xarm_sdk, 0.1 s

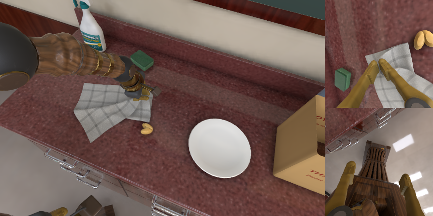R 299 19 1143, 0 -1 -100, 0 -100 1, 100. L 588 395 964, 35 13 -93, -52 -79 -31, 1. Camera 443 -20 1574, 25 47 -85, 92 -39 6
right.set_servo_cartesian([298.8, 18.6, 1143.3, 179.6, 0.0, 0.0])
right.set_gripper_position(850)
left.set_servo_cartesian([587.7, 395.0, 964.0, -161.7, -12.4, -37.5])
left.set_gripper_position(13)

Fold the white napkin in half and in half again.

right.set_servo_cartesian([298.7, 18.6, 1143.2, 179.7, -0.1, 0.0])
left.set_servo_cartesian([587.8, 394.9, 964.0, -161.6, -12.4, -37.4])
left.set_gripper_position(3)
